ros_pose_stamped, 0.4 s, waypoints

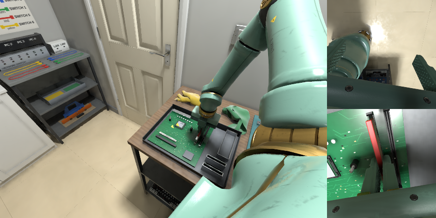R 299 -465 46, 0 0 -100, -97 -24 0, 6. L 220 521 217, 1 0 -100, 100 0 1, 110. Base. Head -43 43. Camera 123 -55 567, 54 -50 -68, -68 -73 0
right_pose: {position: {x: 0.2990, y: -0.4647, z: 0.0463}, orientation: {x: 0.787, y: -0.616, z: 0.000, w: 0.002}}
right_gripper: {position: 0.0063}
left_pose: {position: {x: 0.2205, y: 0.5208, z: 0.2173}, orientation: {x: 0.706, y: 0.709, z: 0.003, w: 0.002}}
left_gripper: {position: 0.1100}
base: {forward: 0.0000, left: 0.0000, turn_left: 0.000}
head: {pan: -0.752, tilt: 0.749}

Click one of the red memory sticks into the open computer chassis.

right_pose: {position: {x: 0.2993, y: -0.4661, z: 0.0465}, orientation: {x: 0.787, y: -0.616, z: 0.000, w: 0.002}}
right_gripper: {position: 0.0065}
left_pose: {position: {x: 0.2215, y: 0.5195, z: 0.2179}, orientation: {x: 0.706, y: 0.709, z: 0.003, w: 0.001}}
